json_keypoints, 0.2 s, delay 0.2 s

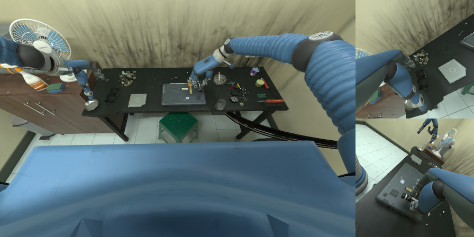R 785 -182 831, -1 2 -100, 1 100 2, 19, tips 26 51 198, 42 95 199, 11 96 199, -19 69 91. L 651 501 955, 0 0 -100, -100 0 0, 146, tips 26 11 198, 42 -161 200, 11 -161 200, -18 -64 106. Camera 91 1 1487, 51 -1 -86, -2 -100 0
{"right": {"points": [785.6, -184.0, 951.4, 784.7, -201.4, 831.1, 784.9, -162.9, 831.7], "thumb": [26.4, 50.8, 197.7], "index": [41.5, 94.6, 199.2], "middle": [11.3, 96.0, 198.6], "ring": [-18.7, 68.8, 90.7]}, "left": {"points": [651.8, 501.5, 1075.1, 568.5, 501.3, 955.4, 734.2, 500.7, 954.9], "thumb": [26.3, 10.6, 198.3], "index": [42.2, -161.1, 200.0], "middle": [10.9, -160.9, 199.8], "ring": [-18.4, -64.5, 106.0]}}

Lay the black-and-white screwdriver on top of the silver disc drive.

{"right": {"points": [775.7, -129.9, 973.3, 773.9, -139.9, 853.2, 776.1, -115.9, 853.6], "thumb": [27.7, 62.9, 194.7], "index": [40.5, 88.7, 197.3], "middle": [10.8, 91.9, 197.1], "ring": [-18.6, 68.1, 91.2]}, "left": {"points": [651.8, 501.6, 1075.2, 568.6, 501.4, 955.4, 734.2, 500.9, 955.0], "thumb": [26.4, 10.4, 198.4], "middle": [10.9, -161.1, 199.8], "ring": [-18.3, -64.5, 106.1]}}
